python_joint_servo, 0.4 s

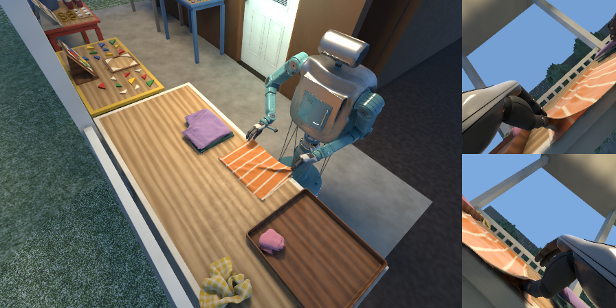R joints 1 40 -47 108 -85 -43 113, 444 -179 842, 78 12 -61, 61 10 79, 43, tips 15 18 124, 21 76 125, 4 76 125. L joints -28 -1 -8 120 24 -4 -29, 395 149 854, 71 -11 -70, -69 10 -72, 0, tips 13 -38 126, 19 -50 125, 4 -48 126. Torso joints 328. Base. Camera 1215 565 1970, -41 -49 -77, -80 60 4
right.servo_j([0.011, 0.703, -0.825, 1.882, -1.477, -0.749, 1.977])
right.gripper.move(0.043)
right.move_thumb(0.015, 0.018, 0.124)
right.move_index(0.021, 0.076, 0.125)
right.move_middle(0.004, 0.076, 0.125)
left.servo_j([-0.487, -0.018, -0.145, 2.094, 0.421, -0.068, -0.514])
left.gripper.move(0.000)
left.move_thumb(0.013, -0.038, 0.126)
left.move_index(0.019, -0.050, 0.125)
left.move_middle(0.004, -0.048, 0.126)
torso.move(0.328)
base.move(0.000, 0.000, 0.000)

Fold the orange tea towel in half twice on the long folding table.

right.servo_j([0.005, 0.703, -0.828, 1.883, -1.484, -0.755, 1.981])
right.gripper.move(0.034)
right.move_thumb(0.015, 0.023, 0.124)
right.move_index(0.021, 0.071, 0.125)
right.move_middle(0.004, 0.071, 0.125)
left.servo_j([-0.487, -0.018, -0.145, 2.095, 0.421, -0.069, -0.514])
left.move_thumb(0.017, -0.063, 0.116)
left.move_index(0.019, -0.036, 0.120)
left.move_middle(0.005, -0.040, 0.121)
